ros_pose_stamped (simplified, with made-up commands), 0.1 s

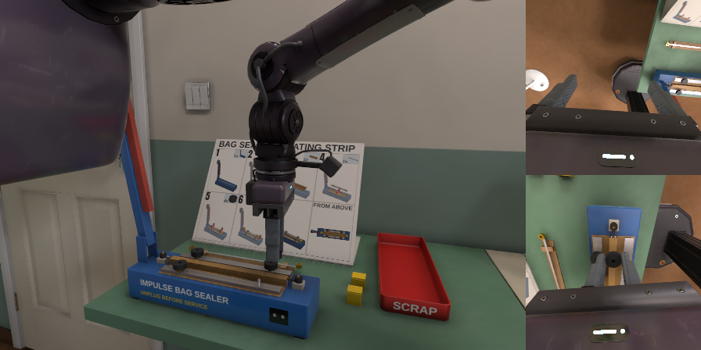R 360 -193 120, 0 0 -100, -99 -11 0, 24. L 494 288 347, 0 0 -100, 0 -100 0, 110. Base. Camera -130 -349 341, 92 33 -18, 34 -94 0
right_pose: {position: {x: 0.3597, y: -0.1927, z: 0.1198}, orientation: {x: -0.746, y: 0.666, z: 0.000, w: 0.001}}
right_gripper: {position: 0.0238}
left_pose: {position: {x: 0.4942, y: 0.2884, z: 0.3469}, orientation: {x: 1.000, y: 0.000, z: -0.001, w: 0.000}}
left_gripper: {position: 0.1100}
base: {forward: 0.0000, left: 0.0000, turn_left: 0.000}

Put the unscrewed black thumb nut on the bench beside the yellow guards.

right_pose: {position: {x: 0.3681, y: -0.1979, z: 0.1202}, orientation: {x: -0.692, y: 0.722, z: 0.000, w: 0.001}}
right_gripper: {position: 0.0202}
left_pose: {position: {x: 0.4941, y: 0.2886, z: 0.3466}, orientation: {x: 1.000, y: 0.000, z: -0.001, w: 0.000}}
base: {forward: 0.0002, left: -0.0001, turn_left: 0.000}
